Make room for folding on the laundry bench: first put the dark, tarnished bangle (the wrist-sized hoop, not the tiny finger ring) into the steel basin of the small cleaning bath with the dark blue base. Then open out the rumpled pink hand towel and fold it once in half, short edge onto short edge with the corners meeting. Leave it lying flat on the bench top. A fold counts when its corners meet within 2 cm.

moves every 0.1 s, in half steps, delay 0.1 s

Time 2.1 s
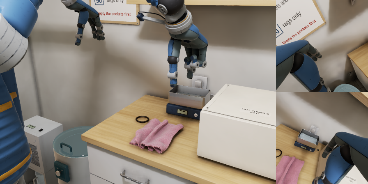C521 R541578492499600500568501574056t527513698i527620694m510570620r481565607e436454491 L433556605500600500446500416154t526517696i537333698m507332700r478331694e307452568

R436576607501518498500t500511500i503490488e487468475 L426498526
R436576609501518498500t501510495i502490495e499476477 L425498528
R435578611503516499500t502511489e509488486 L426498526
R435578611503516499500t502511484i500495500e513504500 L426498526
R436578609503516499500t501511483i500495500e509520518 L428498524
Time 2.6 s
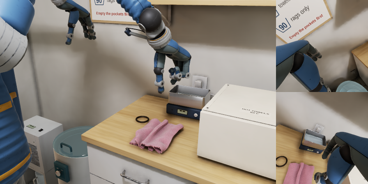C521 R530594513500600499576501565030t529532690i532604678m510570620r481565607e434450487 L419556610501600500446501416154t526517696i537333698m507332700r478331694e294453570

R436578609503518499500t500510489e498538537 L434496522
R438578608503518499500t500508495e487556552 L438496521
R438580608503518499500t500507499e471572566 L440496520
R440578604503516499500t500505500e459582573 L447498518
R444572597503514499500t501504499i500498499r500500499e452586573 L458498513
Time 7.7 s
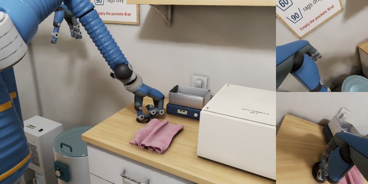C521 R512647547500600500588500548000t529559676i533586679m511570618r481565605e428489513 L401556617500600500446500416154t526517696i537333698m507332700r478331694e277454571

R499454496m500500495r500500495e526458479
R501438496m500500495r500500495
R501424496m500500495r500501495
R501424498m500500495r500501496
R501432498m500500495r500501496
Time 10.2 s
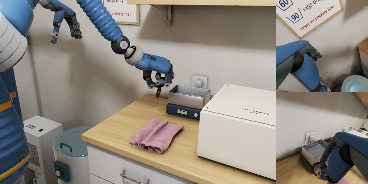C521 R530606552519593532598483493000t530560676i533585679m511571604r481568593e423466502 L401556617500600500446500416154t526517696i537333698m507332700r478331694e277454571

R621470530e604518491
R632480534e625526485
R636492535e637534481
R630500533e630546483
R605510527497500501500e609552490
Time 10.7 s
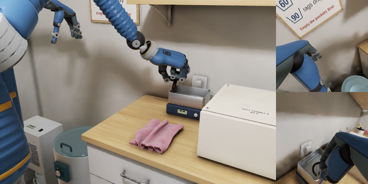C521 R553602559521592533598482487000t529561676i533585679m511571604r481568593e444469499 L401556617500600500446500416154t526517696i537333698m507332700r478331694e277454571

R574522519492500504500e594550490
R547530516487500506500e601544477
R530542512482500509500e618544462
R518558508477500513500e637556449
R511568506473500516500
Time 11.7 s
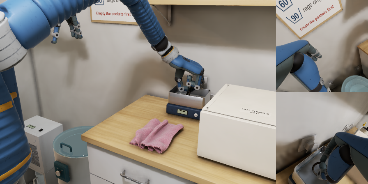C521 R567621563506599508599495489000t529561676i533585679m511571604r481568593e480487487 L401556617500600500446500416154t526517696i537333698m507332700r478331694e277454571

R499540497494498506500
hold
R496510499
R496500499
hold
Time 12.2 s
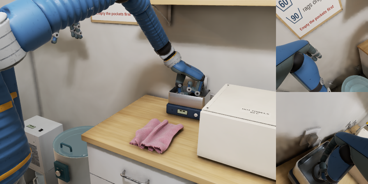C521 R567628563502600504600498490000t529561676i533586679m511571604r481568593e483493487 L401556617500600500446500416154t526517696i537333698m507332700r478331694e277454571

hold
hold
hold
hold
R496494499
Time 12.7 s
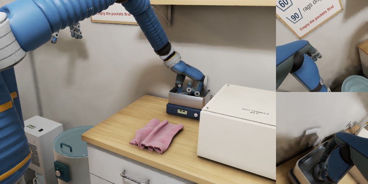C521 R566628563502600505600498491000t529561676i533586679m511571604r481568593e483493487 L401556617500600500446500416154t526517696i537333698m507332700r478331694e277454571

R496494501
hold
hold
hold
Ri501496498
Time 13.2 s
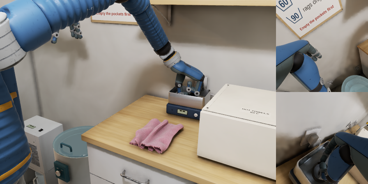C521 R566628564502600505600498491000t529561676i533586679m511571604r481568593e482493488 L401556617500600500446500416154t526517696i537333698m507332700r478331694e277454571

Rt500501499i500500499m500500503r500499502
R497496497t500496500i499507500m500497506r500498508
Rt500491501i498512500m499499512r500499509
Rt500492500i498511500m499500507r500499509
Rt500495500i499506500m500500504r500499507
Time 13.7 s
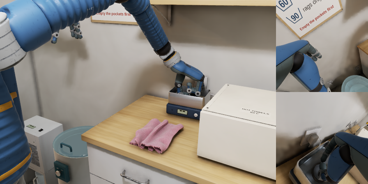C521 R566628563502600505600498491002t529555676i532595679m511570613r481566601e482493487 L401556617500600500446500416154t526517696i537333698m507332700r478331694e277454571

Rm500500504
hold
Rm500501504
hold
hold
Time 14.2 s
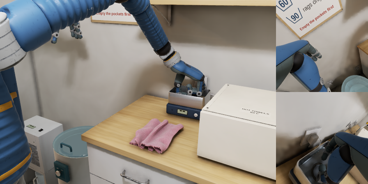C521 R566628563502600505600498491007t529552676i532598679m511570619r482565607e482493487 L401556617500600500446500416154t526517696i537333698m507332700r478331694e277454571

hold
hold
hold
R496494499
R497480497503500497500
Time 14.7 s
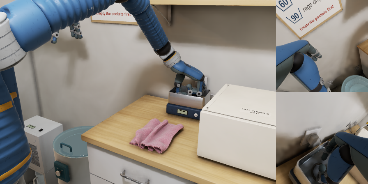C521 R566628563502600505600498491007t529552676i532598679m511570620r482565607e482493487 L401556617500600500446500416154t526517696i537333698m507332700r478331694e277454571

R495460496508500494500
R496442494514500490500e473460506
R492428493520500486500
R492424491525500483500
R491422490530500481500
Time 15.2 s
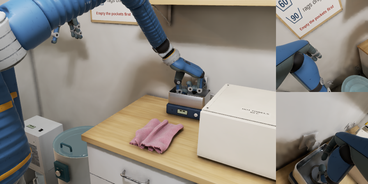C521 R566620563508599512599493490007t529552676i532598679m511570620r482565607e476482488 L401556617500600500446500416154t526517696i537333698m507332700r478331694e277454571

R490428486530500481500
R484438478527502484500
R481446470522504484500e418480538
R477454463519504487500e456476511
R464462437e491456476
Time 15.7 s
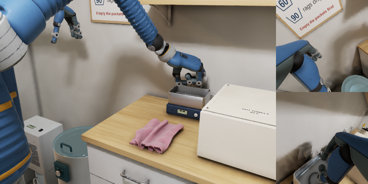C521 R565608562519594530598484489007t529552676i532598679m511570620r482565607e457472495 L401556617500600500446500416154t526517696i537333698m507332700r478331694e277454571

R445472407508502494500
R425482384
R411488377
R398492383498502506500
R388496393492504510500
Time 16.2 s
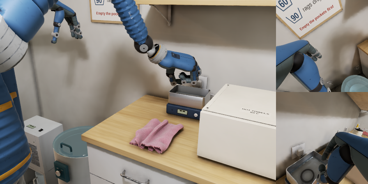C521 R554602545524591535597480487007t529552676i532598679m511570620r482565607e459458483 L401556617500600500446500416154t526517696i537333698m507332700r478331694e277454571

R380500405485508514500 L498498499
R373504415482510517500
R368506422479512518500
R367508424477512518500e387476527
R365508425478512516500e412474510
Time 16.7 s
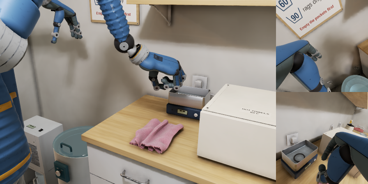C521 R530603528518595527598486483007t529552676i532598679m511570620r482565607e443449483 L401556617500600500446500416154t526517696i537333698m507332700r478331694e278454571

R365510425480510516500e454470487
R365512425480510516500e469470479
R365512425479510518500
R364512427479510518500
R362512428478510520500
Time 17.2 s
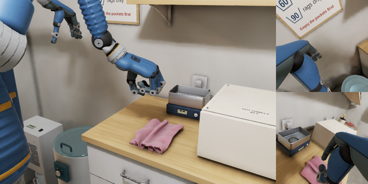C521 R505605514512598514597492477007t529552676i532598679m511570620r482565607e432442480 L401556617500600500446500416154t526517696i537333698m507332700r478331694e278454571

R369510432481510519500
R378510436482508517500
R400508445484506516500
R424508457487504513500
R452504473
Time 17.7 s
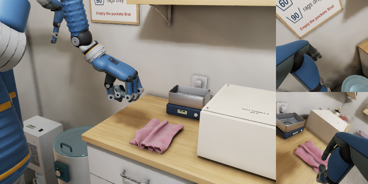C521 R482607502504600503596497472007t529552676i532598679m511570620r482565607e427439477 L400556617500600500446500416154t526517696i537333698m507332700r478331694e278455571

R473502485495502509500
hold
hold
hold
hold
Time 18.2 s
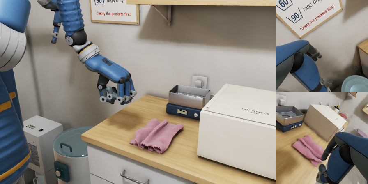C521 R477608500500600500596500471007t529552676i532598679m511570620r482565607e429438475 L401556617500600500446500416154t526517696i537333698m507332700r478331694e278455571

hold
hold
R501500496
hold
hold
hold
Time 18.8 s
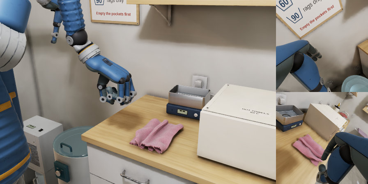C521 R477608499500600500596500471007t529552676i532598679m511570620r482565607e429438475 L401556617500600500446500416154t526517696i537333698m507332700r478331694e278455571

hold
R510510501501504498500t500493500i499507500
R523524506501506498500t500490501i499510500e517534537
R544546515499512497500t500492500e534556556
R559562524499516497500
R573578529499522496500
